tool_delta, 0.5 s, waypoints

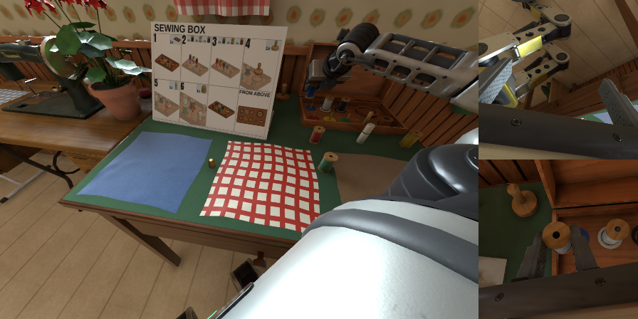R 260 227 573, 0 71 70, 100 0 -1, 29. L -360 211 -149, 35 93 14, -37 0 93, 110. Base. Head -35 46. Camera 1104, 0 72 69, 100 0 0

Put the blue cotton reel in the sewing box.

R494524506487500512496 B500500500
